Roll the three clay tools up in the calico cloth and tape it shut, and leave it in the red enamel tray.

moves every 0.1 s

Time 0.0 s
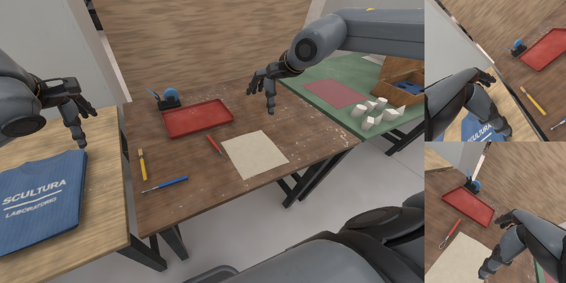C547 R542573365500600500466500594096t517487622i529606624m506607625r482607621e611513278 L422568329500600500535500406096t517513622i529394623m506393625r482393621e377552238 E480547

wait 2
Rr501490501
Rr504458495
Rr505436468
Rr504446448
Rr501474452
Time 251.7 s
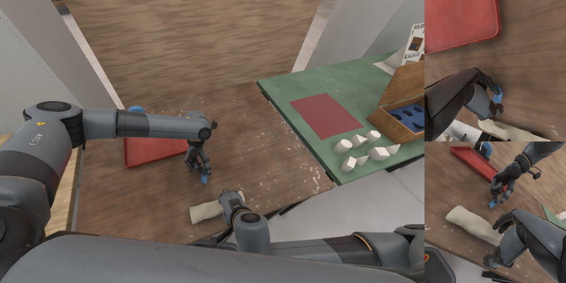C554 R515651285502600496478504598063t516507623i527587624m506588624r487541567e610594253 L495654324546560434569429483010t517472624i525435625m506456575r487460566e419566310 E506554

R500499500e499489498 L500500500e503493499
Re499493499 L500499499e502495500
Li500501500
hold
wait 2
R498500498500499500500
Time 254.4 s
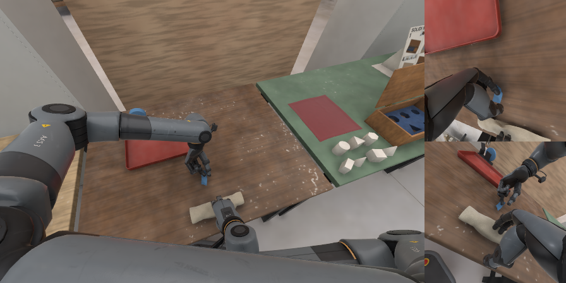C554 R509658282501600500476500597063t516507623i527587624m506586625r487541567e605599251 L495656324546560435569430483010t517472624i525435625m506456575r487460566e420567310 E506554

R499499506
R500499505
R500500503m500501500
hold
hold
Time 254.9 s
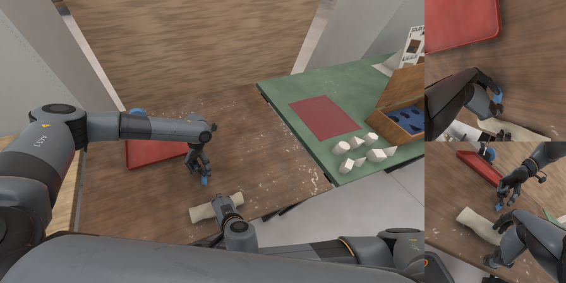C554 R509658284501600500476500597063t516507623i527587624m506587625r487541567e605599252 L495656324546560435569430483010t517472624i525435625m506456575r487460566e420567310 E506554

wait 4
Li500501500
hold
hold
hold
R501494502t500496500i500504500m500503499 L501500498500499499500
R503489504t500492500i501507500m500507499e504494505 L501500496500498498500i500499500
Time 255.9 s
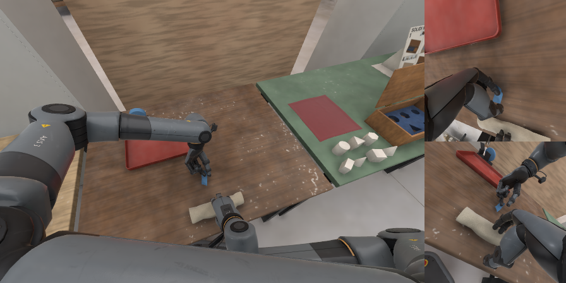C554 R509657284501600500476500597064t516507623i527587624m506588625r487541567e605599252 L495656323546560435569429483010t517472624i525436625m506456575r487460566e420567310 E506554

R506490508m500507500 L500500495500497498500
R508493511 L500500494501497498500
R510495513 L501500494501497497500
R511497514 L502500493500496497500
R511500514500501500500 L502500492500496497500
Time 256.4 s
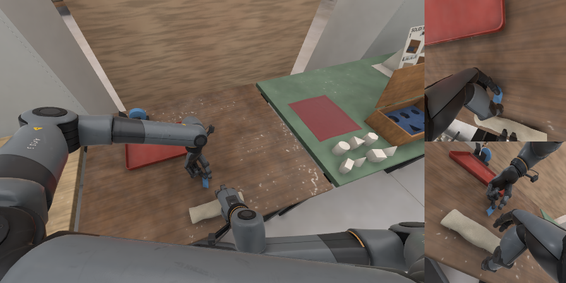C554 R514654290501600500476500597078t516499623i528593624m506594625r487541567e609594254 L496657320553558439566426487010t517472624i525435625m506456575r487460566e416567307 E506554

R509503514 L501499492500496497500
R508507512 L501499493500495497500
R506510510 L501500493500496497500
R504512506e500498502 L501501493501496497500
R502513502e499500502 L502500493501496497500
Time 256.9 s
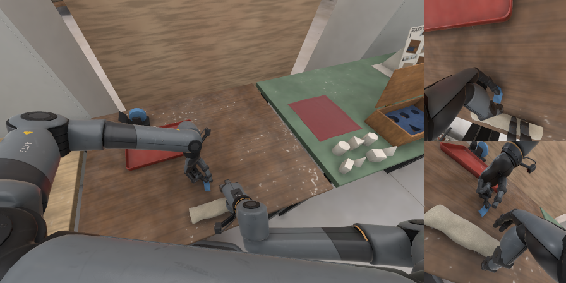C554 R518658296501600500477500597078t516499623i528593624m506594625r487541567e611592255 L497657317561556443563423491010t517472624i525435625m506456575r487460566e411568304 E506554

R501511500 L502500494500496498500
R501507499 L501501494500497498500
R501504500 L501500495500497498500
R500503500 L501499495500497498500
Li500501500
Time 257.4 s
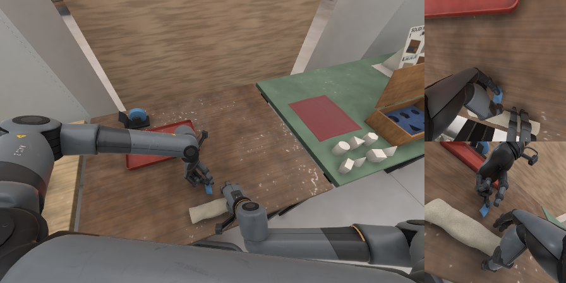C554 R518662296501600500477500597078t516499623i528593624m506594625r487541567e610592254 L498656314567553448560420495010t517472624i525435625m506456575r487460566e408568302 E506554

R500500500 L500500499
hold
hold
R500501500t500504500i500496500m500497500
R500502499t500510500i499491500m500492500
R500502499t500514500i499487500m500488500 Li500499500
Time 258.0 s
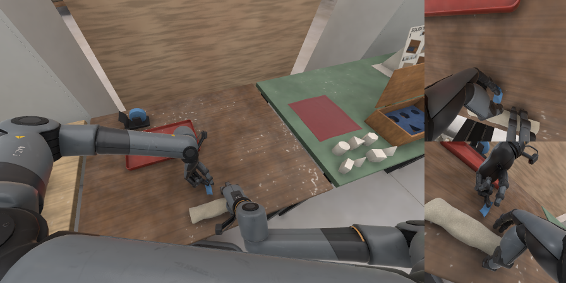C554 R518663296501600500477500597067t516505623i527588624m506590625r487541567e610592254 L498656314567553448560420495010t517472624i525436625m506456575r487460566e408568302 E506554

Rt500513500i499487500m500488500
Rt500512500i499489500m500488500
Rt500503500i500495500m500495500
Rt500502500i500496500m500495500
Rt500502500m500496500
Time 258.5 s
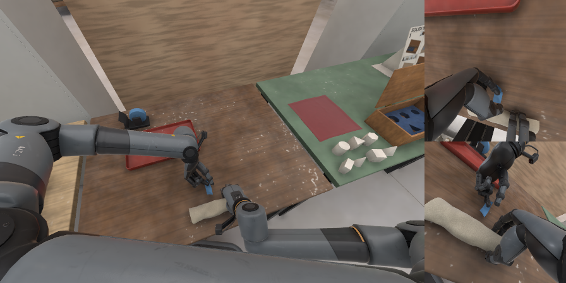C554 R518663296501600500477500597044t516516623i526575625m506577625r487541567e610592254 L498656314567553448560420495010t517472624i525435625m506456575r487460566e408568302 E506554

hold
Rm500498499
Rt501505500i500497500m500497499r500500498
Rr500500497
Rt501505500
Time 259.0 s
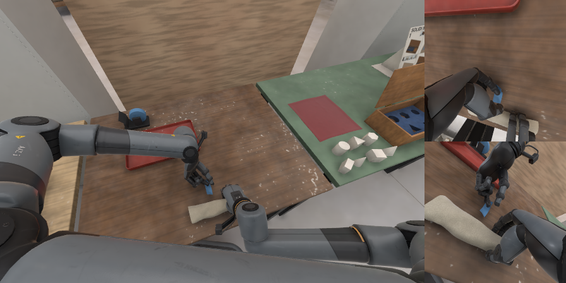C554 R518663296501600500477500597040t517517624i526573625m506574624r487541564e610592254 L498656314567553448560420495010t517472624i525435625m506456575r487460566e408568302 E506554

Rt501506499i500497499m500497499r500500497
Rr500500497
hold
Ri500497500m500497500r500501498
Rr500501498
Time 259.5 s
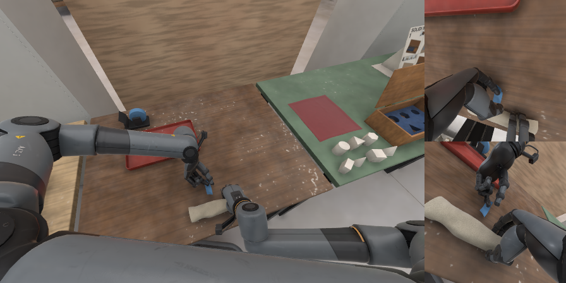C554 R518663296501600500477500597040t517517623i526573624m506575624r487541561e610592254 L498656314567553448560420495010t517472624i525435625m506456575r487460566e408568302 E506554

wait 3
Rt500505500
Ri500498500r500500501 Li500501500
hold
hold
Rt500504500r500500501
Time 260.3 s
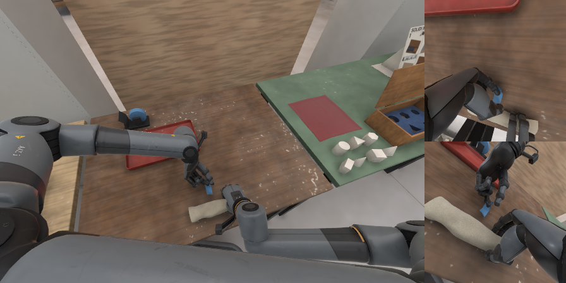C554 R518663296501600500477500597040t517517624i526573625m506574625r487542560e610592254 L498656314567553448560420495010t517472624i525436625m506456575r487460566e408568302 E506554

Rr500499502
Rt500503500
Rm500498500r500499502 Li500499500
Rr500500502
Ri500499500r500500502
Rr500500502
hold
Rt500503499
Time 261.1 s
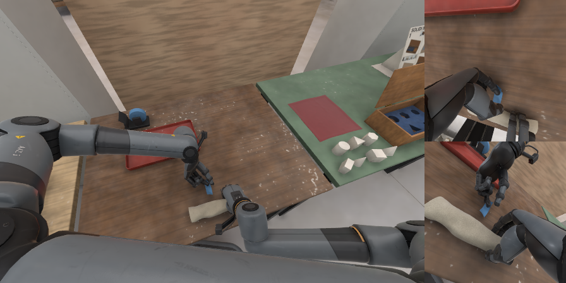C554 R518663296501600500477500597040t517517624i526573625m506574625r487541565e610592254 L498656314567553448560420495010t517472624i525435625m506456575r487460566e408568302 E506554

Rr500500501
hold
Li500500501
Ri500498500
Rt500504500m500497499r500500499
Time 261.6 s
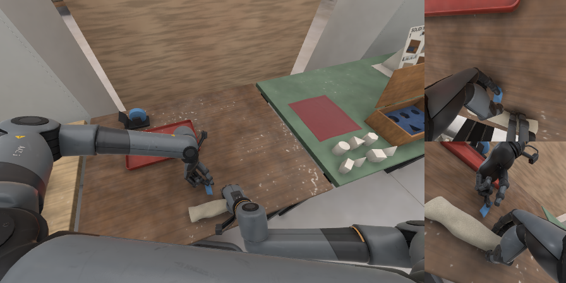C554 R518663296501600500477500597040t517517623i526573625m506574625r487541566e610592254 L498656314567553448560420495010t517472624i525435626m506456575r487460566e408568302 E506554

hold
Li500500499
hold
Rm500498500 Li500500499
Rt500503500
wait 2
Rr500500501
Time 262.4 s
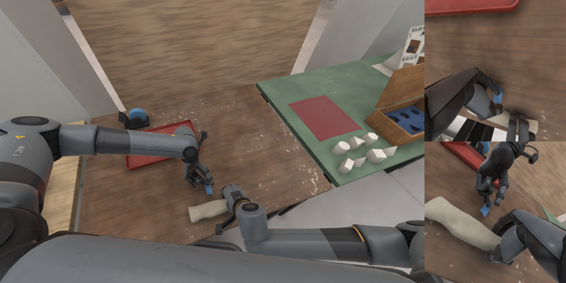C554 R518663296501600500477500597040t517516624i526573625m506574625r487541565e610592254 L498656314567553448560420495010t517472624i525435625m506456575r487460566e408568302 E506554

hold
R500498500
R500496500
R500494501
R500493501
R500492500
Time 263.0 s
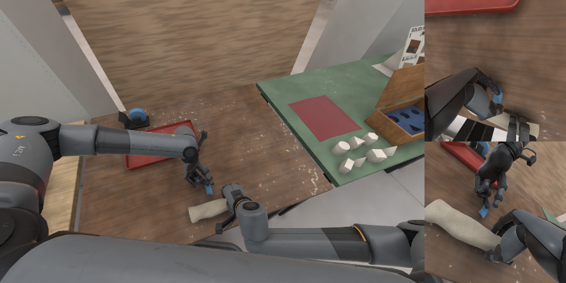C554 R518660296501600500477500597040t517517624i526573625m506573625r487541566e611592254 L498656314567553448560420495010t517472624i525435625m506456575r487460566e408568302 E506554

R500491500
R499492500
R499494500t500502500
Rt500501500i500503500m500502500r500500501
Li500500501
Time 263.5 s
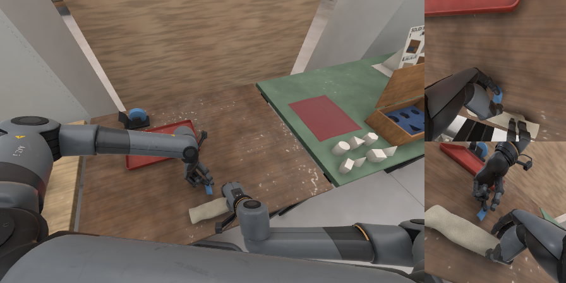C554 R518657296501600500477500597036t517520624i526572625m506572625r487541566e611591255 L498656314567553448560420495010t517472624i525435625m506456575r487460566e408568302 E506554

R500500500
hold
hold
R499500500499500500500t500497500i500503500m500503500
R498500499498500499500t500491500i501508500m500508500 Li500500499
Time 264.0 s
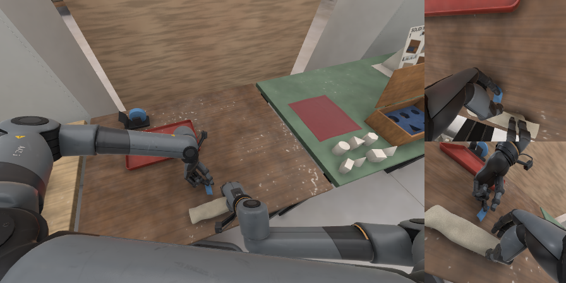C554 R518657296501600499477501597040t517519624i526575625m506575625r487541566e611591255 L498656314567553448560420495010t517472624i525435626m506456575r487460566e408568302 E506554

R497500499t500486500i501513500m500514500
R498501498t500484500i501515500m500515500
R499504498
R499508499
R499510500
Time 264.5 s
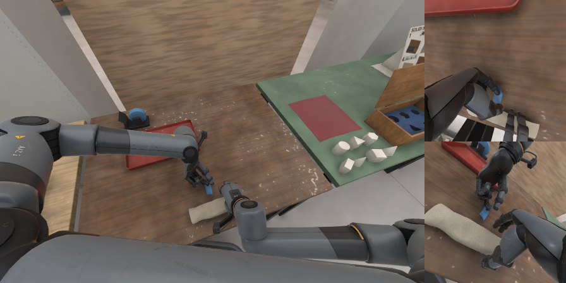C554 R517659296502600498477502597073t517502624i528592625m506591625r487541566e610593255 L498656314567553448560420495010t517472624i525435625m506456575r487460566e408568302 E506554

R500510501e498501501
R500508500e499500502
R500506500
R500505500
R500504499
